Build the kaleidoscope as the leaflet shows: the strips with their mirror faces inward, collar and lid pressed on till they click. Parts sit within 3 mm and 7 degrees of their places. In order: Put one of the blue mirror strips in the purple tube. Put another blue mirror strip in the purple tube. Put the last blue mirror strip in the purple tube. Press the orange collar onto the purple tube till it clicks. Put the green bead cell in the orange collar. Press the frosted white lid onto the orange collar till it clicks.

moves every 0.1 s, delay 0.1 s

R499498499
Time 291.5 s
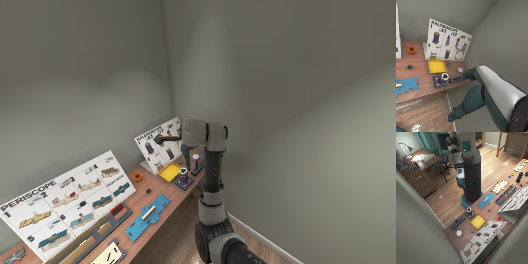C532 R488601356501600500483500599096t515488623i521606624m504606625r487607622l472604602e512617290

hold
Ri501500500r500489501l500498501
R499499498i502500500m501500500r500458494l502476507
Rm502500500r502436467l506446496
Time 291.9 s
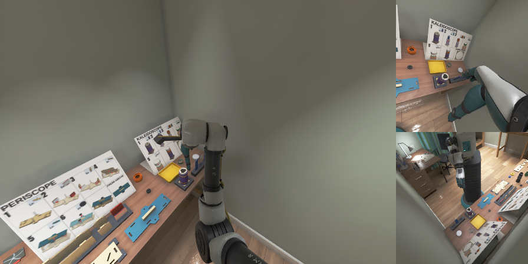C532 R488601356500600500483500599096t515488623i522605624m504606625r487601622l472603603e512617290

Rr503447447l507438468
Ri501500500r502475452l504461454
Rl501488464
Rl501500483
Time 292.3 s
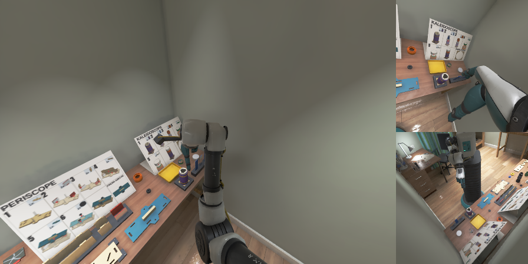C532 R488601356500600500483500599096t515488623i523605624m506606625r490540570l478538570e512617290

Rr500500498l501500495
Rl501499497 B500500503
Rl500500498 B501499512
B502497525
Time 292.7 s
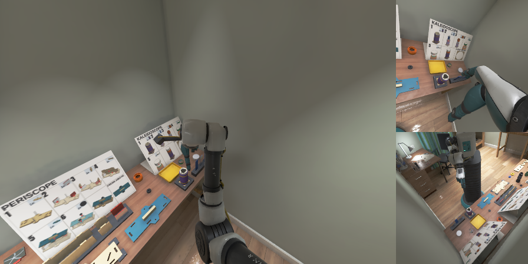C532 R488601356500600500483500599096t515488623i524605624m506606625r490540567l479539561e512617290

B502495539
B503494550
B504493560
B505492568
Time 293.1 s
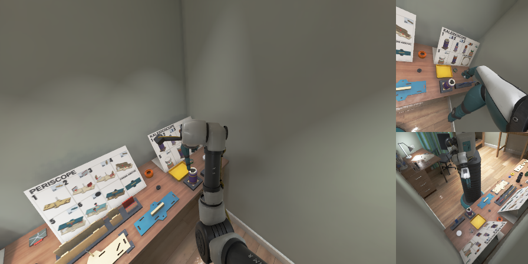C532 R489601356500600500483500599096t515488623i524605624m506606625r490540566l478539560e513617290

B505492575
B505491579
B506491582
B506491582
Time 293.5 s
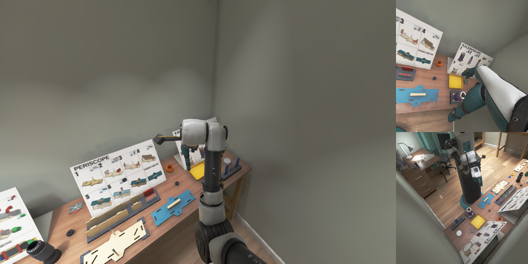C532 R488601356501600500483500599096t515488623i524605624m506606625r490540566l478539560e513617289

B505491579
B505492574
B505492568
B504493560
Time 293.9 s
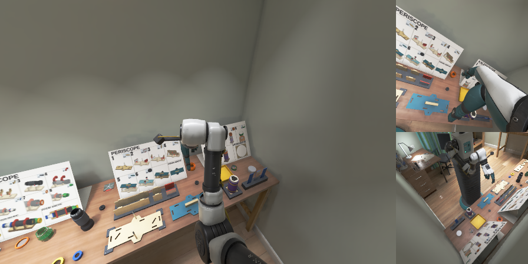C532 R488601356500600500483500599096t515488623i524605624m506606625r490540566l478539560e513617289

B503495549
B502496537
B501497524
B501499511
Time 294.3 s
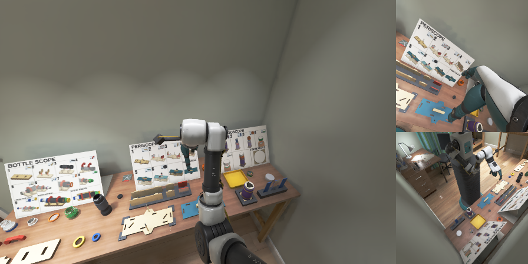C532 R488601356501600500483500599096t515488623i524605624m506606625r490540566l478539560e512617289

hold
hold
hold
hold
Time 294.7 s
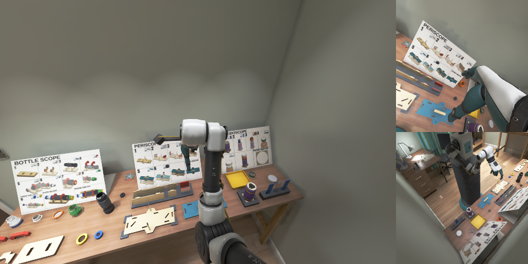C532 R488601356500600500483500599096t515488623i524605624m506606625r490540566l478539560e512617290

hold
R500499499
R502500501501500498500
R505502504502499496500
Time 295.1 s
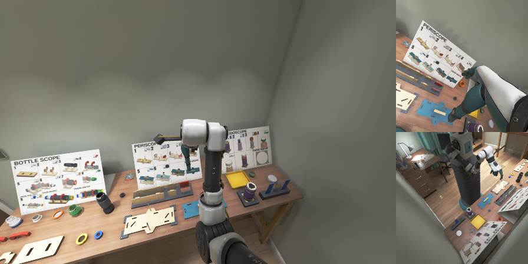C532 R489601356500600500483500599096t515488623i524605624m506606625r490540566l478539560e512617290

R510504508504499494500
R515507511505498491500
R520509514506498488500
R525510517507498485500
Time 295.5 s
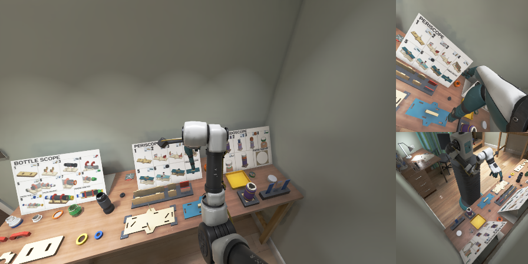C532 R494604360509599505481497598096t515488623i524605624m506606625r490540566l478539560e514618290

R530510519508497483500
R535511521509496479500
R540511522509495475500
R545510522509495472500
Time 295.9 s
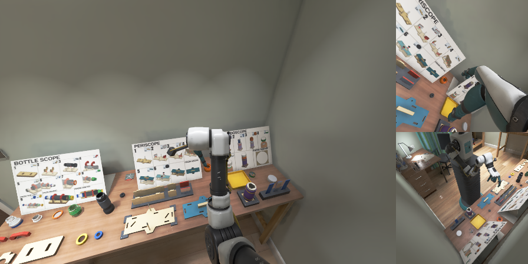C532 R506608368532593516475492597096t515488623i524605624m506606625r490540566l478539560e519622288

R549508522509495468500
R553505521508494465500
R555502520507494461500
R557498518505493456500
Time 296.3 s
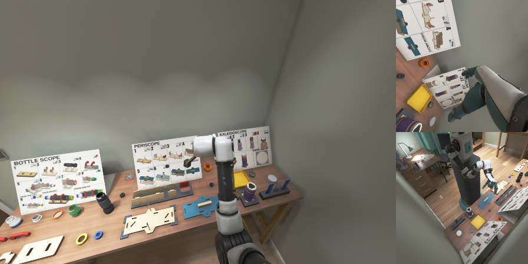C532 R527610377565571528465495594096t515488623i524605624m506606625r490540566l478539560e527626286

R556494516504493453500
R555490513502493449500
R551485511501494446500
R545481508499494443500
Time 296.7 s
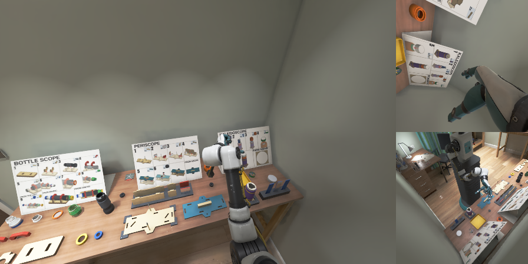C532 R549607384591520537460515590096t515488623i524605624m506606625r490540566l478539560e537630281

R538478506497494439500
R529477504495495437500
R519476503494496435500
R509477502494497432500
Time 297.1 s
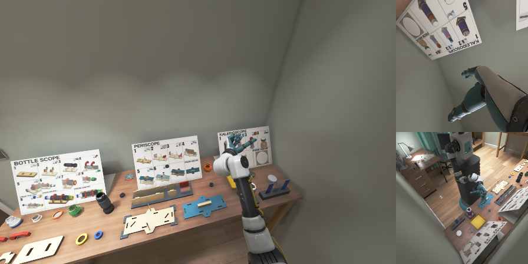C532 R563597387577453544478545587096t515488623i524605624m506606625r490540566l478539560e550634275

R499481502495498430500
R490485502497498429500
R484490502498498429500
R480498503499498431500
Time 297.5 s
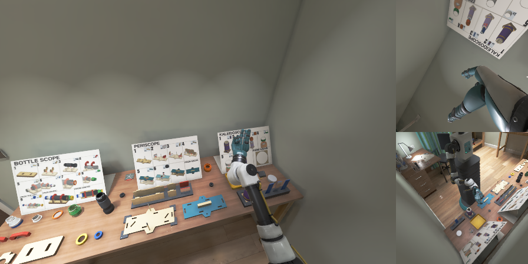C532 R560588389511414550523551583096t515488623i524605624m506606625r490540566l478539560e563634269

R478507504499498431500
R480517504500497433500
R484526503499496434500e531486499
R490537501498496436500e530486499
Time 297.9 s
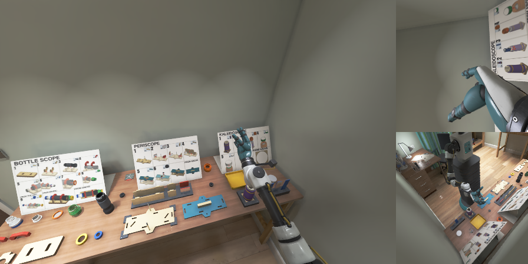C532 R549593390439438549552516584096t515488623i524605624m506606625r490540566l478539560e574630267

R497544499498495437500
R506550496497494440500
R516552494496493443500
R526553492495492446500
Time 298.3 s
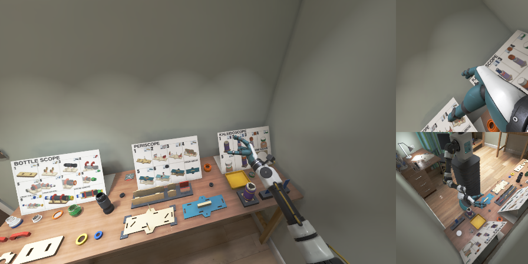C532 R549617390411512544540476588096t515488623i524605624m506606625r490540566l478539560e587624267

R534551489493492448500
R541548486492492451500
R546543484491492454500
R549538482491491459500
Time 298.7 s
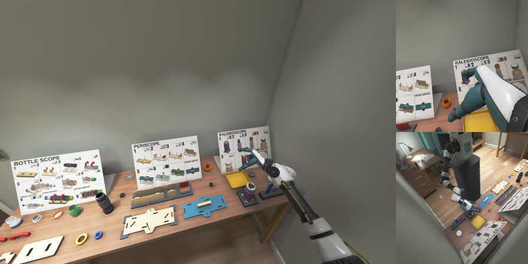C532 R562635385429563533515467593096t515488623i524605624m506606625r490540566l478539560e593620266

R550532481490492462500
R549525480490492467500
R547519481490493470500
R544514481490494474500
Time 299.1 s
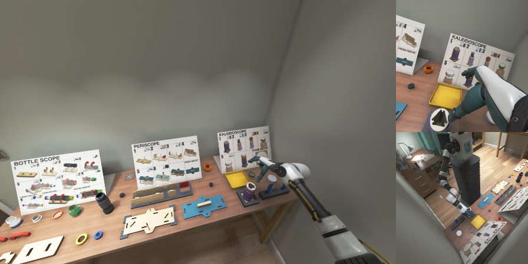C532 R582649378464592517491478597096t515488623i524605624m506606625r490540566l478539560e598614266

R539510483491495478500
R534506484492496481500
R528503487493497484500
R521501489495497488500
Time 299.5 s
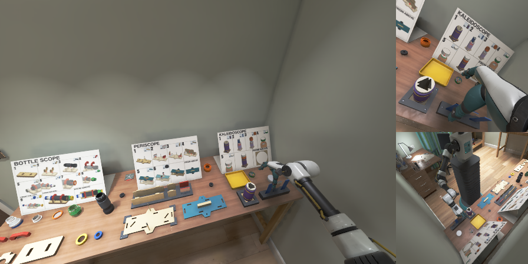C532 R598654371490599505480493598096t515488623i524605624m506606625r490540566l478539560e602611265

R514500493496498492500
R508499495
hold
hold
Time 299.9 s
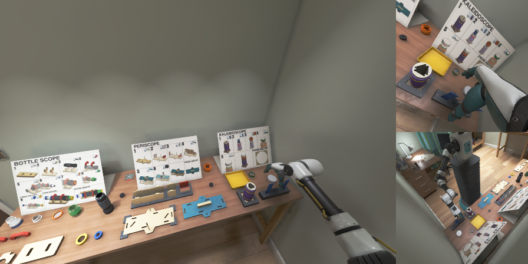C532 R604654369500600500478500598096t515488623i524605624m506606625r490540566l478539560e603609265

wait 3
R498498499
R497497499
hold
hold
